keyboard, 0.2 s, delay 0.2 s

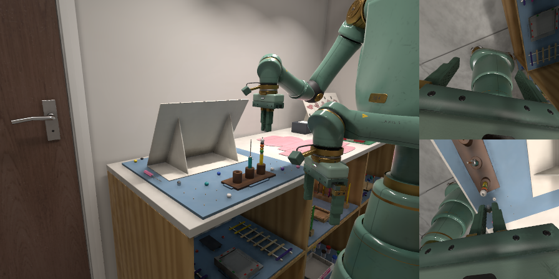R 204 157 864, 0 100 0, -49 0 87, 13. L 272 294 546, 0 100 0, -10 0 100, 110. Base. Camera 1142, 0 23 97, 100 0 0

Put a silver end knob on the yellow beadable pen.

R> a4 s4 x3
